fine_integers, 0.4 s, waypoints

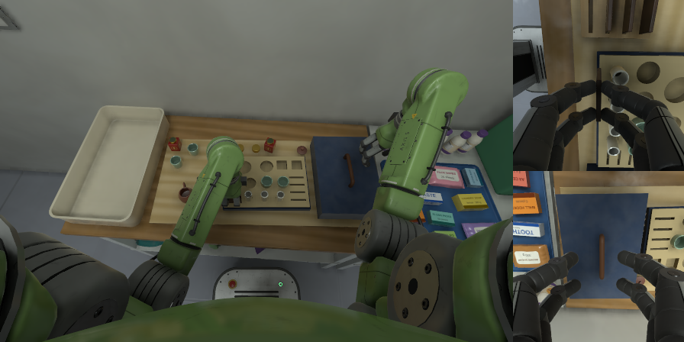R 448 -351 279, 0 0 -100, 0 100 0, 43, tips 18 -30 147, 18 30 147, -18 30 147, -18 -30 147. L 379 78 147, -1 2 -100, 100 -1 -1, 2, tips 18 9 146, 18 -9 147, -18 -8 147, -18 9 146. Base. Head 0 62. Camera 97 -1 861, 47 0 -88, 0 -100 0
44791,-35064,27913,-1,-31392,17,4347,1842,-2992,14678,1842,2955,14691,-1842,2955,14691,-1842,-3003,14671,37903,7829,14686,-22242,-21951,-111,184,1837,883,14633,1842,-901,14653,-1842,-832,14680,-1842,947,14644,0,0,0,19,10826

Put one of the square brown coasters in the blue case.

44741,-35093,27921,-1,-31398,-6,4391,1842,-2983,14696,1842,3008,14647,-1842,3009,14647,-1842,-2953,14697,39784,-7538,14815,-22178,-22081,-4,0,1837,347,14416,1842,-75,14272,-1842,49,14304,-1842,125,14332,5,-1,-1,21,10826
